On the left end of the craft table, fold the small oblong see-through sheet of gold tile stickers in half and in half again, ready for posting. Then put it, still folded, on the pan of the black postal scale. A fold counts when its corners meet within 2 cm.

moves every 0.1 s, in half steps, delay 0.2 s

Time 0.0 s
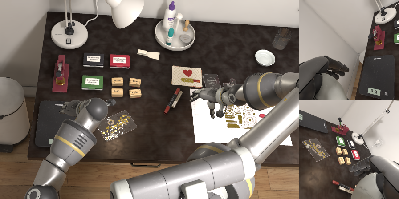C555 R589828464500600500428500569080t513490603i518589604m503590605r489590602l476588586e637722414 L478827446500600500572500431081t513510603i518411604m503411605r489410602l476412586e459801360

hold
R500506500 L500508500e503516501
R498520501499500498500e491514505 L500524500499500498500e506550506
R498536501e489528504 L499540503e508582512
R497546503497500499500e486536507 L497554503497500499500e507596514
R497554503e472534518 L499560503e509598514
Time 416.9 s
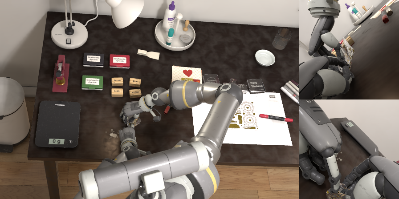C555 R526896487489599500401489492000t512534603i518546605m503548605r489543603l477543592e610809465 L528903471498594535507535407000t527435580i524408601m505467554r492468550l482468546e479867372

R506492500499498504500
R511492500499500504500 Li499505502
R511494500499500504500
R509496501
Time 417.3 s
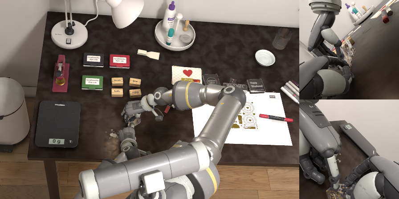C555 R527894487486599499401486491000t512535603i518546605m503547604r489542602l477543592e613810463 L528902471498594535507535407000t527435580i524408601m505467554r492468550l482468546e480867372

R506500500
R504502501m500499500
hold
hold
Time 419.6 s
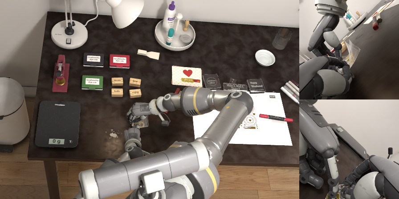C555 R531895486473596500404473501000t513535603i518545606m503546604r489542603l477542592e619811459 L533903470500594535500535406000t527435580i523407602m505467554r492468550l482468546e481867373

hold
hold
Li502504501
hold
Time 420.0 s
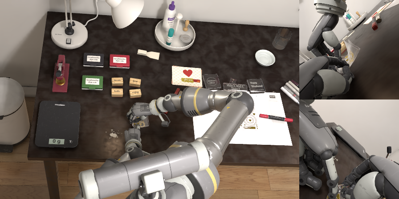C555 R531895486473596501404473502000t513535603i518545606m503546604r489542603l477542592e619811459 L534903470500594535500535406000t527435580i524406601m505467554r492468550l482468546e481867373

R496502501 Li501504502
hold
R498500501 Li501505502
hold
Li501506502
hold
R496498499t501504499i499496498r500501500l500502500
R494498500t500499500i499500499m500501500r500505500l500505500 Li501506502
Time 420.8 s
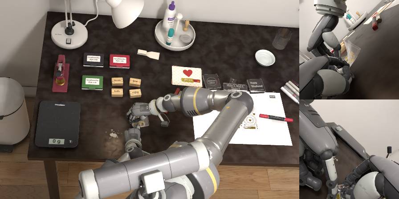C555 R531895486473596501404473502000t513535603i518545606m503546604r489542603l477542592e619811459 L533903470500594535501535406000t527435580i524406602m505467554r492468550l482468546e481867373

R496498501500498506500t500493501i500506500m500505501r500509500l499512501
R501498504500494513500t500496501i500504500m500502501r501506499l500506500 Li501507502
R508498506500492517500t500493501i500506500m500504501r501506500l500506499
R509498507499492522500t500497500i500502500m500501500r500502500l501502499
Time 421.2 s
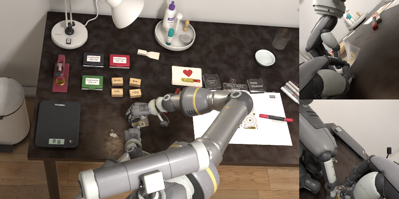C555 R530895486470595500405470501005t513531604i518548605m503549605r489548603l476550593e618812459 L534903470500594535501535406000t527435580i525407602m505467554r492468550l482468546e481867373

R509496507500496523500t500495500i500505500m500505500r500505500l500505500
R509496507499500522500t500499500i500501500m500501500r500501500l500501500
R509496507500500517500t500497500i500504500m500504500r500504500l500504500
R507496508499500515500t500499500i500501500m500502500r500502500l500502500 Li499506502
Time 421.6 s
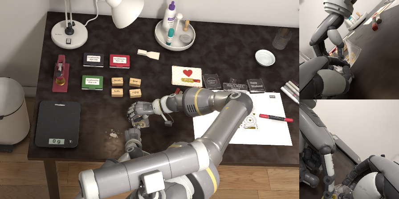C555 R531894488455589499411455497014t513526604i518553605m503552605r490553602l477555592e619813459 L534903470500594535500535406000t527435580i525408602m505467554r492468550l482468546e481867373

R505498507t500495500i500505500m500505500r500505500l500505500
R502500506t500499500i500501500m500501500r500501500l500501500
R498500505501500497500t500496500i500504500m500504500r500504500l500504500
R495500504502500493500t500499500i500501500m500501500r500501500l500501500
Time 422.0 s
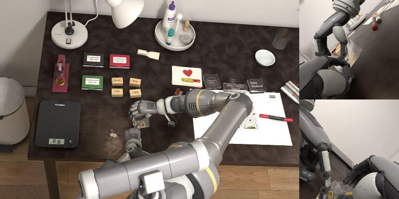C555 R532893489448585498415448497020t512523604i518556605m503556605r490557602l477558592e618814459 L534903470500594535500535406000t527435580i525408602m505467554r492468550l482468546e481867373

R494502502500500489500t500495500i500504500m500504500r500504500l500504500
R494502502499500490500t500498500i500501500m500501500r500501500l500501500 Li499505502
R494504502499500492500t500496500i500504500m500504500r500504500l500504500
R494506500501500491500t500499500i500501500m500501500r500501500l500501500
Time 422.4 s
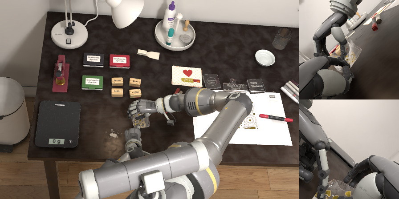C555 R532893490453588499412453497026t512520604i518559605m503559605r490560602l476561592e618814459 L534903470500594535500535406000t527435580i525408602m505467554r492468550l482468546e481867373

R494508500501500491500t500496500i500504500m500504500r500504500l500504500
R494506500499500492500t500493500i500507500m500507500r500506500l501506500
R496504501500500494500t500490500i500510500m500510500r500510500l500510500
Rt500489500i500511500m500511500r500511500l501508500
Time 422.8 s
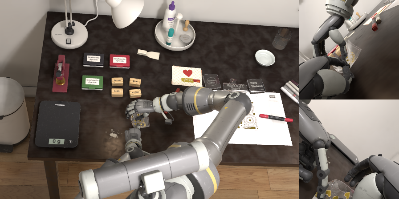C555 R530894490458591499409458497033t512517604i518562605m503562605r490563602l476564592e617814460 L534903470500594535500535406000t527435580i524408602m505467554r492468550l482468546e481867373

Rt500488500
Rt500488500
Rt501488500l500502499
Rt501488499l499503499 Li499506501
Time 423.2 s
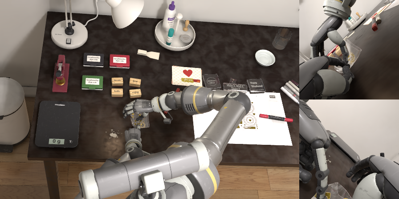C555 R530894490460592499408460497052t512510605i518574605m503574605r489575602l477574592e617813460 L534903470500594535500535406000t527435580i524408602m505467554r492468550l482468546e481867373

Rt501488499l500502500
Rt500488499l500499500
Rt500488499l500499500 Li499505502
Rt500488499l500501500
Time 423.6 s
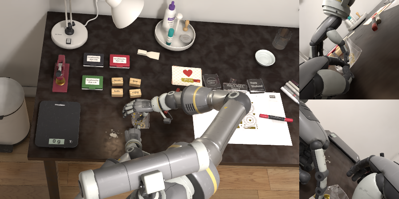C555 R530894490460592499408460497055t513507605i518575605m503575605r489575602l477577591e617813460 L534903470500594535500535406000t527435580i524408601m505467554r492468550l482468546e481867373

hold
Rt500488499
Rt500492499i500499500m500499500r500499500l499500500
R500510500t499500500i500497500m500497500r500497500l500498500
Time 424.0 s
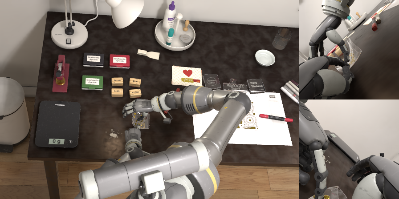C555 R530894490460592499408460497057t513505605i518575605m503575605r489575602l477576591e617813460 L534903470500594535500535406000t527435580i524408602m505467554r492468550l482468546e481867373

R496512499t500502500m501499500r500494500l500495500
R495512498t500508500i500495500m501498500r500494500l500496500
Rt500510500i500494500m500496500r500495500l499497499
Rt500498500i500501500m500499500r500502500l500499499
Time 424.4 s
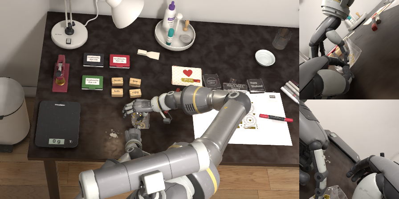C555 R529894490461592499408461497050t512509605i518571605m504573605r490570602l478569593e617813460 L534903470500594535500535406000t527435580i524408602m505467554r492468550l482468546e481867373

Rt500493500i500503500r500504500l500504499
Rt500490500l500506499
Rt500490500l500505499
Rt501489500
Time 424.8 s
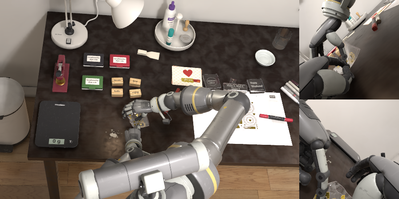C555 R529894490460592499408460497046t512513604i518571605m504571605r489572602l477571592e616814460 L534903470500594535500535406000t527435580i524408602m505467554r492468550l482468546e481867373

Rt501489500
Rt501488500
Rt501488500 L498498501i500504502
Rt501487500 L498488501
L498478501
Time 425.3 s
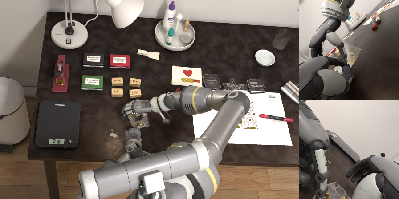C555 R529894490460592499408460497048t513510604i518572605m504572605r489572602l477574592e616814460 L534902470500594535500535406000t527435580i524409602m505467554r492468550l482468546e481867373

Rt500487499 L500472500i501500500
L506474500i500497499
Rt500487499 L515476501i500496498e501490510
L522482501
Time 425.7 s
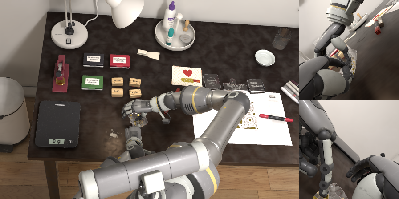C555 R529894490460592499408460497050t513508604i518572605m504572605r489572602l477574592e617814460 L534897470500594534500534406000t527435580i524411603m505467554r492468550l482468546e480865374

L524492502
L524502502
Rt501488498 L522508503
L513516502
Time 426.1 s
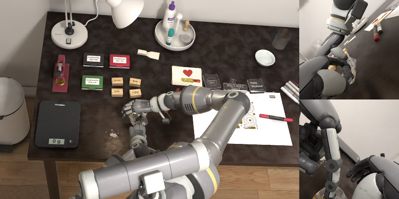C555 R529894490460592499408460497051t512507605i518572605m504572605r489572602l477574592e616814460 L540895470500594534500534406000t527435580i524408602m505467554r492468550l482468546e483865376

L504522501
Rt501489499 L499524503
Rt501490499 L499524503
Rt501491499 L498520501
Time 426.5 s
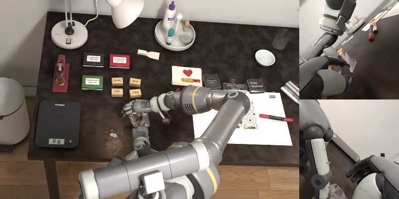C555 R529894490460592499408460497053t513506604i518572605m504572605r489572602l477574592e616814460 L541899470500594534500534406000t527435580i524408602m505467554r492468550l482468546e485866376

Rt501492499 L500516500
Rt501494500 L500514500
Rt501495500 L501512502
Rt501496499
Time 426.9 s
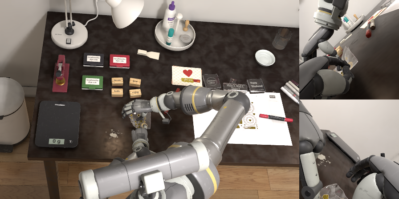C555 R529894490460592499408460497052t513506603i518572605m504572605r489572602l477574592e616814460 L541902470500594534500534406000t527435580i524407602m505467554r492468550l482468546e486867375

hold
L498504501i500501501
Li500502501
R500504500t501494501i500502500m500502500r500502500l500502500
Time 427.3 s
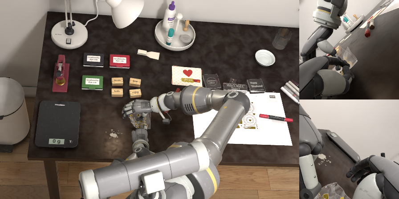C555 R529894490460592499408460497052t513507602i518572605m504572605r489572602l477574592e616814460 L541903470500594535500535406000t527435580i525407602m505467554r492468550l482468546e486867375

R500498500
R500490500501498502500
R503488497501496502500t501494500i500502500m500502500r500502500l500501500 Li499503501
R506490494500496500500i500501500
R509498490499494496500t500499501
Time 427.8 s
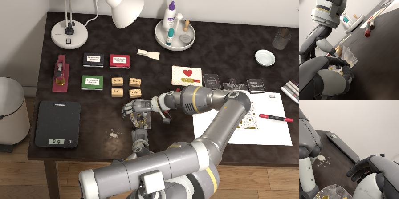C555 R529893489460592499409460495059t514502603i518574605m504574605r489574602l477576591e617813460 L541903470500594535500535406000t527435580i525407601m505467554r492468550l482468546e486867375

R511502488500492494500t499503501
R510504486500492489500t499504501 Li499503502
R506506487501490485500i500499500m500499500r500499500l500499500 Li499504502
R500510489501492478500t500502501
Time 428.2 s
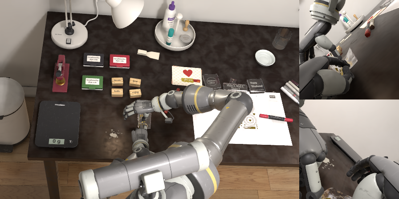C555 R532893486466594496407466490059t513503604i518574605m504575605r489575602l477576591e619812459 L541903470500594535500535406000t527435580i524407602m505467554r492468550l482468546e486867375

R497510491502494476500
R498506494502498482500t500501500l499502499
Li499504501
R500500500
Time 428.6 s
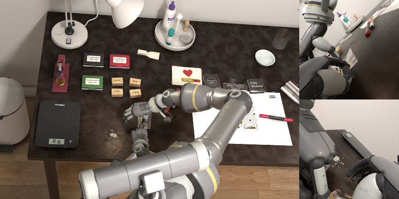C555 R532894485480598497403479486056t513505605i518574605m504574605r489574602l477572592e617811460 L541903470500594535500535406000t527435580i524407602m505467554r492468550l482468546e486867375

hold
Rt500502500i500499500m500499500l500503499 Li500505501
R501502502501500497500r500497500l500501499
R503502501502500493500t500507500i500497500m500498500r500494500l500498499
R504500499t500503500m500498500r500499500l499501499
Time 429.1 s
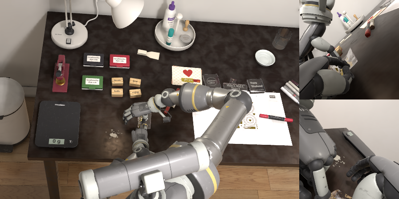C555 R532894485480598497403480486055t513506604i518573605m504574605r489574602l477572592e617811460 L541903470500594535500535406000t527435580i524407601m505467554r492468550l482468546e486867375

R506500498t500504500i500495500m500495500r500497500l499499499 Li499505502
R504500501500498500500t499504500i500495500m500495500r500495500l499497500
R505500502i500495500m500495500r500495500l500495500
R505500502t500504500i500495500m500495500r500495500l500495500
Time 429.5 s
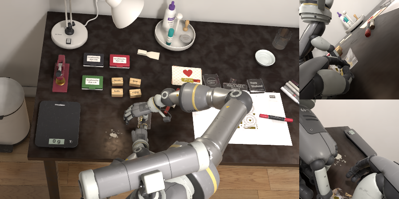C555 R533894485483598498403482485044t513511604i518568605m504569606r489569602l477570592e618811460 L541903470500594535500535406000t527435580i524408601m505467554r492468550l482468546e486867375

R506500500499500503500t500504500i500495500m500495500r500495500l500496500
R504500501t500504500i500495500m500494500r500495500l500496500
R504502501t500504500i500495500m500495500r500495500l500496500 Li500505502
R504502501t500504500i500495500m500494500r500495500l500496500
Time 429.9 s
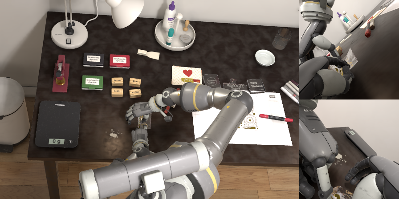C555 R534894485482598497403481485033t513516604i518562605m504563606r489562602l477564592e618811459 L541903470500594535500535406000t527435580i524408602m505467554r492468550l482468546e486867375

R506500500t500504500i500495500m500495500r500495500l500495500
R505500502501498502500t500504500i500495500m500495500r500495500l500495500
R504500501t500504500i500496500m500496500r500496500l500495500
R504500501t500504500i500496500m500495500r500496500l500495500
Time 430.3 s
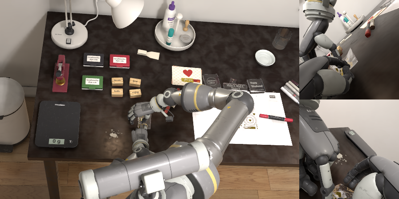C555 R535894485481598497403481484023t513520604i518556605m504556606r490556602l476558592e619811459 L541903470500594535500535406000t527435580i524408602m505467554r492468550l482468546e486867375

R504500501t500504500i500496500m500496500r500496500l500496500
R505500502t500504500i500495500m500495500r500495500l501495500
R505500502499500503500t500505500i500495500m500496500r500496500
R505502502t500505500i500494500m500494500r500494500l500494500
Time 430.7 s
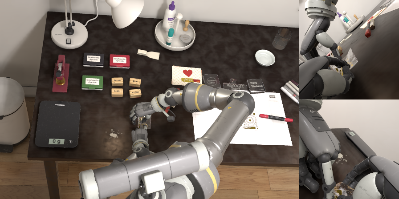C555 R536894485481598497403481484013t513525604i518551605m504551606r489551603l477553592e620811458 L541903470500594535500535406000t527435580i524408602m505467554r492468550l482468546e486867375

R505502502500500500500t500505500i500494500m500494500r500494500l500495500
Rt500505500i500494500m500494500r500494499l500494500
Rt500505500i500494499m500494500r500494499l500494500
Rt500505500i500494498m500494499r500494500l500494500
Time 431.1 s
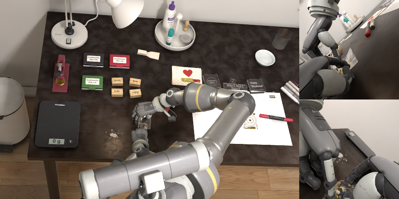C555 R537894485480598497403480484001t513530605i518544606m504544606r489544602l477546592e620811458 L541903470500594535500535406000t527435580i524408602m505467554r492468550l482468546e486867375

Rt500507499
R502502499t500506498m500497498
Rt501511497i499494498m500496498
Rt501515495i498491497m500495497 Li499505502
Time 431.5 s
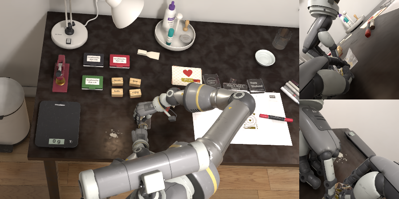C555 R537894485480598497403480484000t513531606i518542606m503541607r489538603l476540592e620811458 L541903470500594535500535406000t527435580i524408602m505467554r492468550l482468546e486867375

hold
hold
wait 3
R496502501499500504500
R494504502498500507500 Li500505502
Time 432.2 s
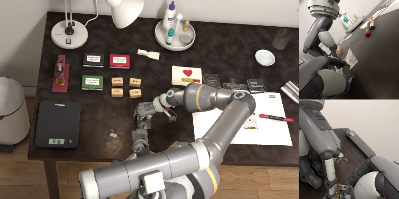C555 R537894485480598497403480484000t512531605i517542605m502541606r489538603l477540592e620811458 L541903470500594535500535406000t527435580i524408602m505467554r492468550l482468546e486867375

R492506501498500507500
R490508501500500506500
R492510501499500504500
R494510502499500504500
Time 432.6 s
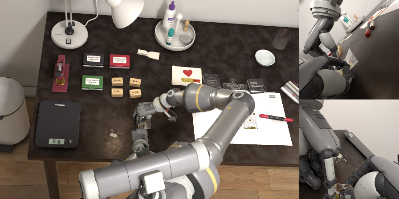C555 R536895485476597496404475484000t512531605i517542605m502541606r489538603l477540592e619811459 L541902470500594535500535406000t527435580i524408602m505467554r492468550l482468546e486867375

R496512501
R498512501 Li500505501
R498510501
hold
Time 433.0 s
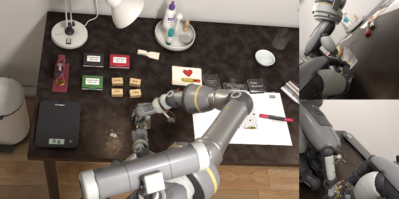C555 R535896485473596496405473484000t512531605i517544606m502542606r489539603l477540592e618812459 L541903470500594535500535406000t527435580i524408602m505467554r492468550l482468546e486867375

hold
R500508500498500505500t501513496 Li501505502
R502504499498500511500t501511497i500492497
R504504499496498514500t501509497m501495498
R504504501496500514500t501508497i500493497
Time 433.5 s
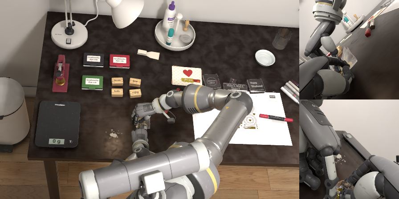C555 R535896485471596495406470485000t512531605i517544606m502542606r489539603l477540592e618812459 L541903470500594535501535406000t527435580i524407602m505467554r492468550l482468546e486867375

R504504501i500493498m501496498
R504504501t500507498
R504504501501500497500i499494498
R504504501502500493500
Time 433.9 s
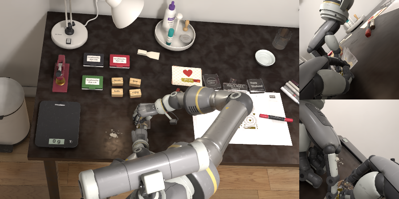C555 R536896485464593494408463485000t513531605i518543606m502541606r489539603l477540592e619813459 L541903470500594535501535406000t527435580i524408602m505467554r492468550l482468546e486867375

Rt500506498i499495498 Li500505501
hold
hold
Rt500506499 Li500505502
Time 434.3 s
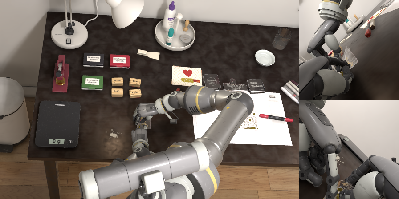C555 R536896486466594495407466485000t513531605i518543606m503541606r489538603l477540592e619812459 L541903470500594535500535406000t527435580i525408602m505467554r492468550l482468546e486867375

R502502499499500498500m501497499
R504502499500502489500t500504499i499497499m501499499r500502500l500502500
R506504498502502480500i499499499m501501499r500504500l500503499
R506504498503504473500t500499499i500505500m500506499r500509500l500509500 Li499505502
R504504499504504469500t500497500i500507500m500508499r500510500
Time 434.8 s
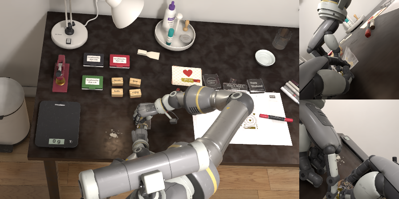C555 R536896486471596496405471485000t513532605i518544606m503542606r489539603l477541592e619812458 L541903470500594535500535406000t527435580i525408602m505467554r492468550l482468546e486867375

R501504497502506470500t500496500i500506499m500507499r500507500l500506500
R498504501503508473500i500503499m500503500l500504500
R496504501504508475500i500500499 Li499504501
R496504499502506476500i500499500 Li498504501
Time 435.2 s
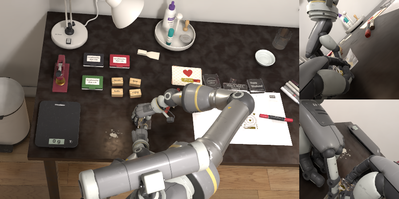C555 R538897485493600499401493489008t513530605i518550605m503550605r489549603l477549592e619811459 L541902470500594535500535406000t527435580i525408602m505467554r492468550l482468546e486867375

R498504501502504482500
R499502503502502489500
hold
hold
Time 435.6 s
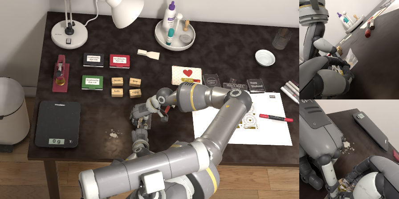C555 R538897485508600501401508493008t513529604i518550605m503550605r489550603l477551592e617811461 L541903470500594535500535406000t527435580i524408602m505467554r492468550l482468546e486867375

Ri500500501
hold
R500502500499498503500t500498500i500503501m500502500r500503500l500503500 Li499504502
R499500498496494512500i500504500
R497498499495488523500t500499500m500501500r500501500l500501500
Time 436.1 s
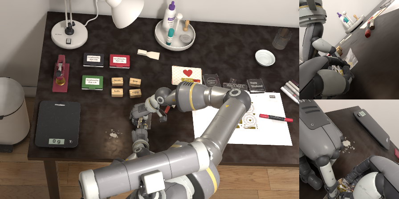C555 R537897485508600501401508492008t513528605i518549605m503550605r489550603l477552592e616811461 L541903470500594535500535406000t527435580i524408602m505467554r492468550l482468546e486867375

R499496503498486524500t500497500i500505500m500503500r500503500l500503500
R502498506500484517500t500499500i500501500m500501500r500501500l500501500
R501500504499484509500t500496500i500503500m500504500r500505500l500504500 Li500504501
R498502501498486507500t500496500i500503500m500504500l500504500
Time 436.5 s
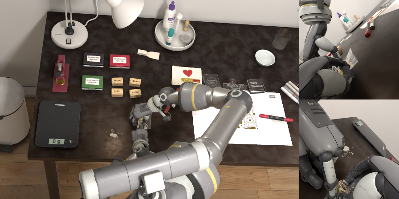C555 R537896485494600499402494483015t513526605i518554606m503553605r489553603l477555592e618811460 L541902470500594535500535406000t527435580i524408602m505467554r492468550l482468546e486867375

R498504501497492510500
R501508502497498510500
R503506501498500507500
Rt499498500 Li499503501
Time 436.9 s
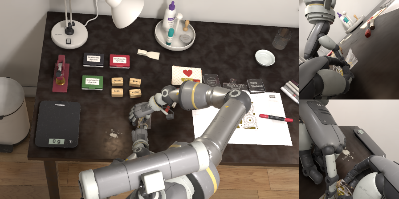C555 R537896486486599497404486476021t513523604i518557606m503557605r489557603l477559592e617812460 L541903470500594535500535406000t527435580i524408602m505467554r492468550l482468546e486867375

R500508500
hold
Rt499497501
hold
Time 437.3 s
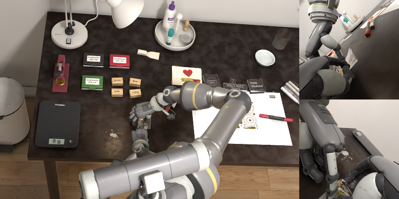C555 R537896486485599496404485476021t513523604i518557606m503557605r489557603l477559592e617812460 L541903470500594535500535406000t527435580i524407602m505467554r492468550l482468546e486867375

Rt499496501 Li500504501
L498500501e496494506
L497494499
L493494498
Rt498495501 L487496500i500500501
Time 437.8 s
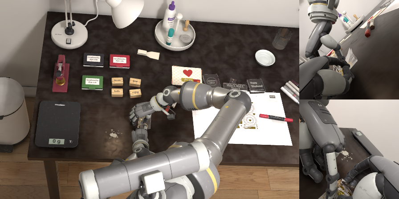C555 R537896486485599496404485476021t513523604i518557606m503557605r489557603l477559592e617812460 L541902470500594535500535406000t527435580i524410602m505467554r492468550l482468546e486866375

L482500502i500497500
L482502502i500497499
L484500502
Rt498495501 L486500503
